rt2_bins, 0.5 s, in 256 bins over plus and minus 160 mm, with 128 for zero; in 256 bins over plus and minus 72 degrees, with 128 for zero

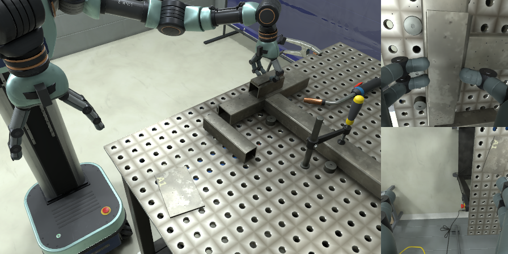R 622 19 350, 0 0 -100, 0 100 0, 126, tips 0 -75 146, 12 74 147, -12 74 147. L 474 730 108, 12 5 -99, 99 -1 12, 34, tips 0 26 129, 12 -25 131, -12 -25 131. Camera 1102 -11 763, -60 40 -69, 56 83 -1

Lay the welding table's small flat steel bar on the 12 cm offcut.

0 128 128 128 128 128 128 0 128 128 128 128 128 128 128 128 128 128 128 127 128 128 128 175 128 138 132 128 121 130 128 121 129
